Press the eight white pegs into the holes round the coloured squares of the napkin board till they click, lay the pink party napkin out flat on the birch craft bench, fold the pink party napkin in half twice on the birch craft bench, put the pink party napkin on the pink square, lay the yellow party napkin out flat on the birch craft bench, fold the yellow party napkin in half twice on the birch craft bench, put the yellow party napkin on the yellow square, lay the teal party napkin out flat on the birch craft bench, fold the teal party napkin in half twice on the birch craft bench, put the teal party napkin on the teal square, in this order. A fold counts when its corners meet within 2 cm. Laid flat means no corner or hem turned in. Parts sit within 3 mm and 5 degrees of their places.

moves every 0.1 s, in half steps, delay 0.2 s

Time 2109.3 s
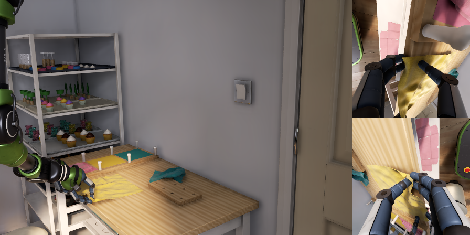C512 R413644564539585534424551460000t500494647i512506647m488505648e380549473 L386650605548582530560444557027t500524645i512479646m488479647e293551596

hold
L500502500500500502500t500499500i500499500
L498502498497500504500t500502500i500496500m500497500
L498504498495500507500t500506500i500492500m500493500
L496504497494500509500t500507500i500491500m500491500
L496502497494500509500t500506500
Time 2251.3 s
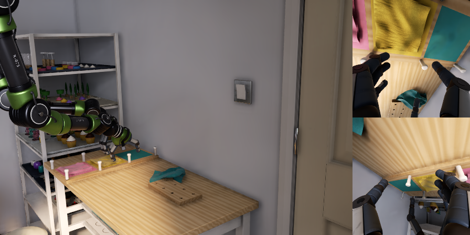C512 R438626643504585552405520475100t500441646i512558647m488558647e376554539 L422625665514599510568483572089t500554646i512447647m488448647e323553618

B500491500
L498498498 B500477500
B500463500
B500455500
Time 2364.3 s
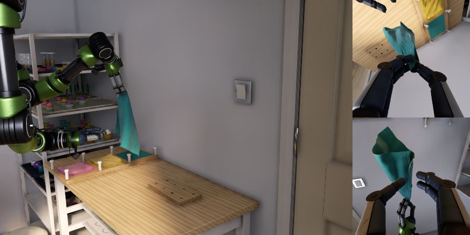C512 R419590601570500571429500570022t500480645i512519647m488519647e380556495 L442547612522592531492470595000t500505646i512497647m488495648e357545584

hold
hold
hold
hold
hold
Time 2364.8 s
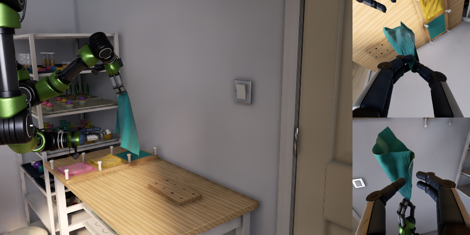C512 R419590601570500571429500570022t500480645i512519647m488519647e380556495 L442547612522592531492470595000t500505646i512497647m488495648e357545584

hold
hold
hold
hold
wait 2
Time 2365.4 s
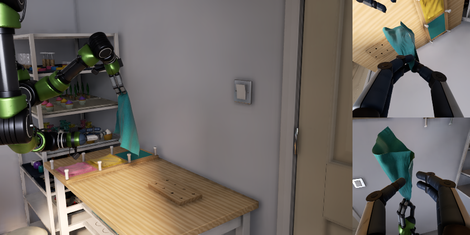C512 R419590601570500571429500570022t500480645i512519647m488519647e380556495 L442547612522592531492470595000t500505646i512497647m488495648e357545584

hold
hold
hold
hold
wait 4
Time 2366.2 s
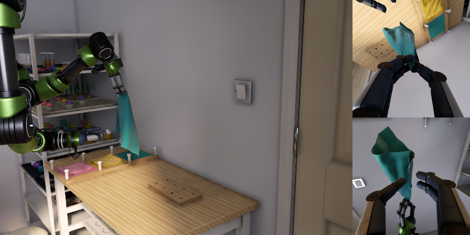C512 R419590601570500571429500570022t500480645i512519647m488519647e380556495 L442547612522592531492470595000t500505646i512497647m488495648e357545584

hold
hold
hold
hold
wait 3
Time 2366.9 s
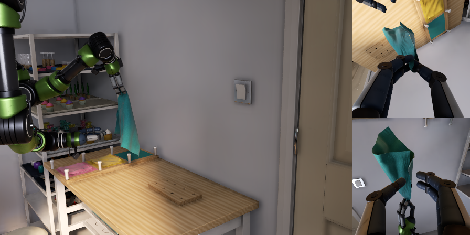C512 R419590601570500571429500570022t500480645i512519647m488519647e380556495 L442547612522592531492470595000t500505646i512497647m488495648e357545584

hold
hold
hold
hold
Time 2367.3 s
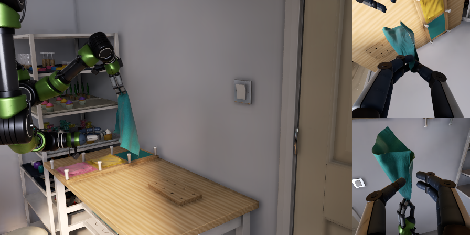C512 R419590601570500571429500570022t500480645i512519647m488519647e380556495 L442547612522592531492470595000t500505646i512497647m488495648e357545584

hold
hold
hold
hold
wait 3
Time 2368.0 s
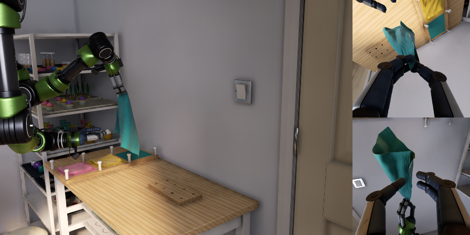C512 R419590601570500571429500570022t500480645i512519647m488519647e380556495 L442547612522592531492470595000t500505646i512497647m488495648e357545584

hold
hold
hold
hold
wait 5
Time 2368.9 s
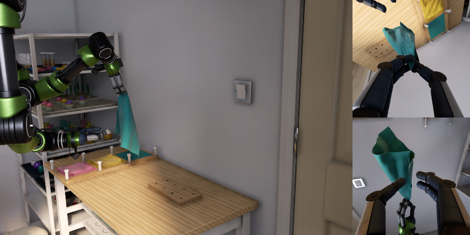C512 R419590601570500571429500570022t500480645i512519647m488519647e380556495 L442547612522592531492470595000t500505646i512497647m488495648e357545584

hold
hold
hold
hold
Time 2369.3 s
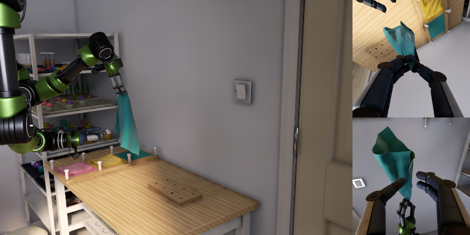C512 R419590601570500571429500570022t500480645i512519647m488519647e380556495 L442547612522592531492470595000t500505646i512497647m488495648e357545584

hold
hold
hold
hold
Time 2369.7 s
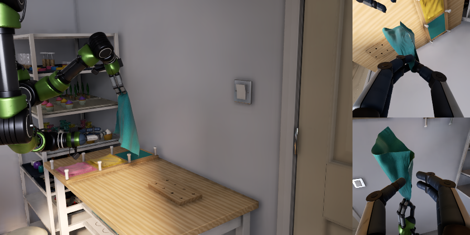C512 R419590601570500571429500570022t500480645i512519647m488519647e380556495 L442547612522592531492470595000t500505646i512497647m488495648e357545584

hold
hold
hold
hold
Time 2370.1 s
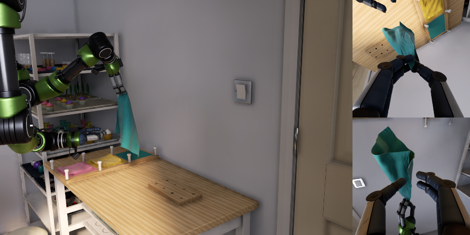C512 R419590601570500571429500570022t500480645i512519647m488519647e380556495 L442547612522592531492470595000t500505646i512497647m488495648e357545584

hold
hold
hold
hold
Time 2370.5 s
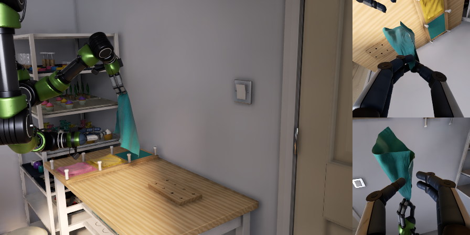C512 R419590601570500571429500570022t500480645i512519647m488519647e380556495 L442547612522592531492470595000t500505646i512497647m488495648e357545584

R500498502t500501500i500499500m500499500
R503498505500498498500
R507498507
R511500508
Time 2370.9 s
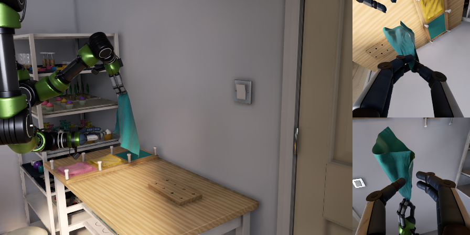C512 R419589601570500571429500570021t500480645i512518647m488518647e380556495 L442547612522592531492470595000t500505646i512497647m488495648e357545584

R512500511500498500500
R512500511
R512500513
R513500515500498500500
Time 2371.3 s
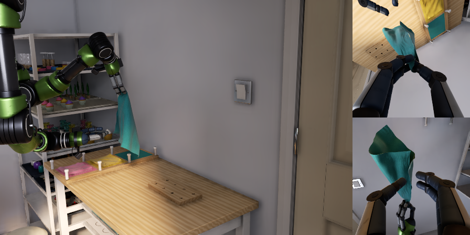C512 R421590603569500572428500569020t500481645i512518647m488518647e380556496 L442547612522592531492470595000t500505646i512497647m488495648e357545584

R513498515
R513498515500498500500
R511500514500498500500
R511500514
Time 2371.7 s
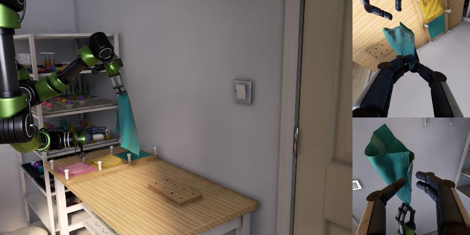C512 R424590605568500573427500568020t500481645i512518647m488518647e380556497 L442547612522592531492470595000t500505646i512497647m488495648e357545584

R512500513500498500500
R512500513
R511500514
R509498514
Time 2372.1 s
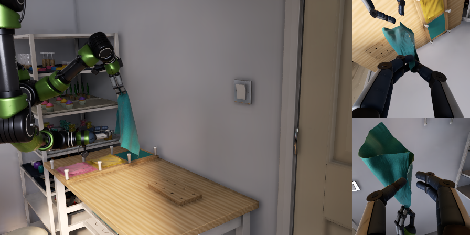C512 R426590608568500574426500568020t500481645i512518647m488518647e379556499 L442547612522592531492470595000t500505646i512497647m488495648e357545584

R509498516
R509500514
R511500516
R511500516
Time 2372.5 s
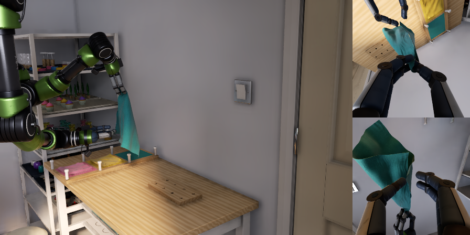C512 R428590611567500574426500567020t500481645i512518647m488518647e379556501 L442547612522592531492470595000t500505646i512497647m488495648e357545584

R511498516
R509498516
R508498512
R506498509
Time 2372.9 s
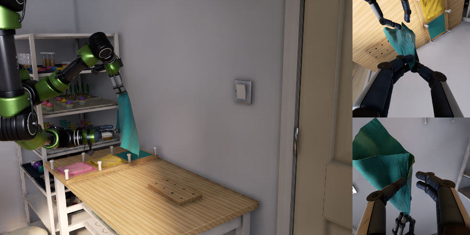C512 R430590613567500574426500567020t500481645i512518647m488518647e379556504 L442547612522592531492470595000t500505646i512497647m488495648e357545584

hold
hold
hold
hold
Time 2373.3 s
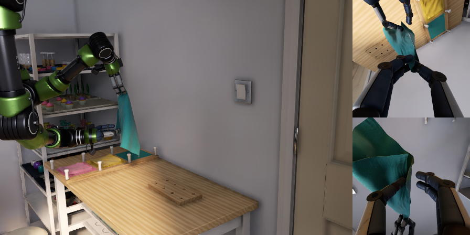C512 R432590615567500574426500567020t500481645i512518647m488518647e379556506 L442547612522592531492470595000t500505646i512497647m488495648e357545584

hold
hold
hold
hold
hold
R498498500
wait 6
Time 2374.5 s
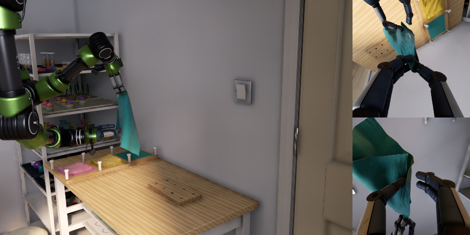C512 R432590615567500574426500567020t500481645i512518647m488518647e379556506 L442547612522592531492470595000t500505646i512497647m488495648e357545584

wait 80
R498500500t500502500i500497500m500497500
R498502498t500505500i500495500m500494500
R496504497i500495500
R496504497t500502500i500499500m500499500
Rt500503499i500496499m500497499
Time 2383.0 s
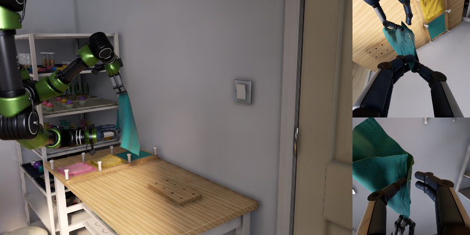C512 R432590615567500574426500567014t500484645i512515647m488515647e379556506 L442547612522592531492470595000t500505646i512497647m488495648e357545584

Rt500502500i500499500m500499500
Rt500503499i500497499m500496499
Rt500506498i500495498m500494498
Rt500509496i500492497m500492497
Rt500507497i500494498m500494498
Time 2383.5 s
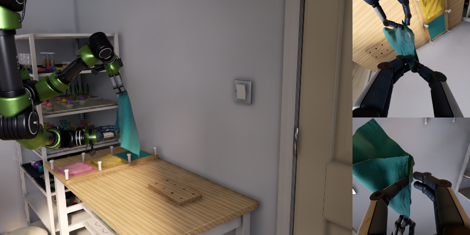C512 R431591615567500574426500567008t500487645i512512646m488512647e379556506 L442547612522592531492470595000t500505646i512497647m488495648e357545584

Rt500502499i500498499m500498499
Rt500499501i500500501m500500501
Rt500498502i500501501m500501501
Rt500497502i500502501m500502501
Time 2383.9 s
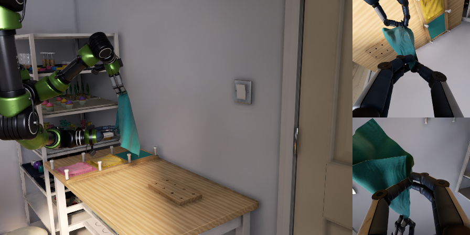C512 R431591615567500574426500567000t500493642i512507644m488506644e379556506 L442547612522592531492470595000t500505646i512497647m488495648e357545584

hold
Rt500501500i500499500m500499500
Rt500506498i500495499m500495499
Rt500508497i500494498m500494498
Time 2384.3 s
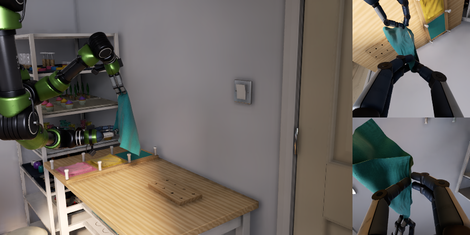C512 R431591615567500574426500567000t500491644i512508645m488507645e379556506 L442547612522592531492470595000t500505646i512497647m488495648e357545584

Rt500507497i500494498m500494498
hold
hold
Rt500506497
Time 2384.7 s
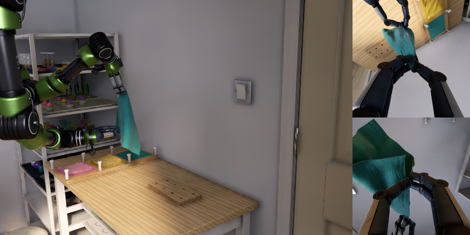C512 R431591615567500574426500567000t500494643i512506645m488505645e379556506 L442547612522592531492470595000t500505646i512497647m488495648e357545584

Rm500495498
hold
hold
hold
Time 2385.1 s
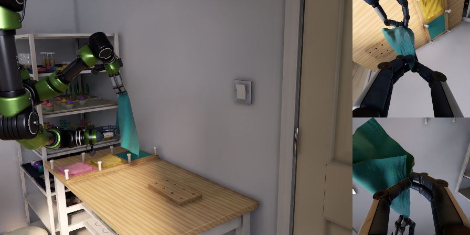C512 R431591615567500574426500567000t500494643i512506645m488505645e379556506 L442547612522592531492470595000t500505646i512497647m488495648e357545584

hold
hold
hold
hold
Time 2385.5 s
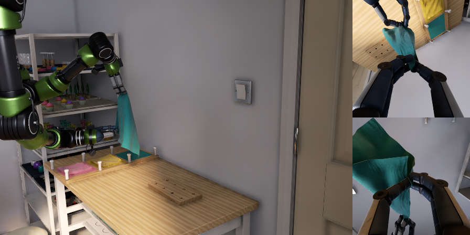C512 R431591615567500574426500567000t500494643i512506645m488505645e379556506 L442547612522592531492470595000t500505646i512497647m488495648e357545584

hold
hold
hold
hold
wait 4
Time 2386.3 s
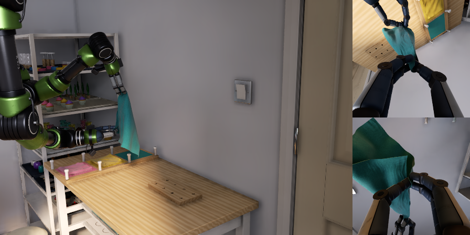C512 R431591615567500574426500567000t500494643i512506645m488505645e379556506 L442547612522592531492470595000t500505646i512497647m488495648e357545584

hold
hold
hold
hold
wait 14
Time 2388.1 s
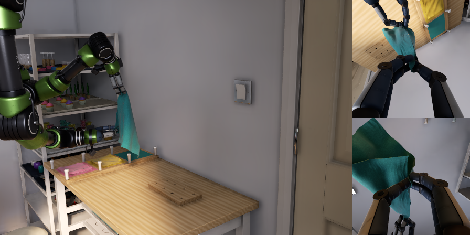C512 R431591615567500574426500567000t500494643i512506645m488505645e379556506 L442547612522592531492470595000t500505646i512497647m488495648e357545584

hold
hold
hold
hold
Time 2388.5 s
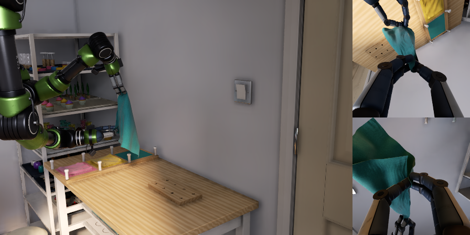C512 R431591615567500574426500567000t500494643i512506645m488505645e379556506 L442547612522592531492470595000t500505646i512497647m488495648e357545584

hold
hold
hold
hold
